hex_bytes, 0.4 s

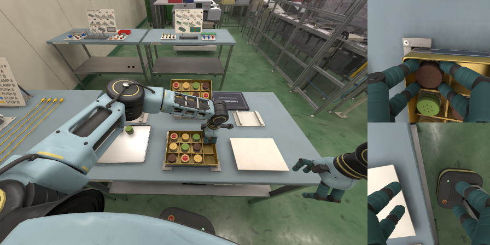R 424 456 114, 0 100 0, -17 0 -98, 70, tips 19 -43 131, 19 43 131, -19 43 131, -19 -43 131. L 125 536 353, 0 99 17, -2 17 -99, 25, tips 19 22 130, 19 -20 130, -19 -20 131, -19 22 130. Base. Head 15 50. Camera 1429, 0 77 64, 100 0 0

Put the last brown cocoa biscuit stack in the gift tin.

8008008008008008006138008008008008008008008008008008008008027F57E1800800800C258008008008008008008007F37FF8007F4801800800800800800
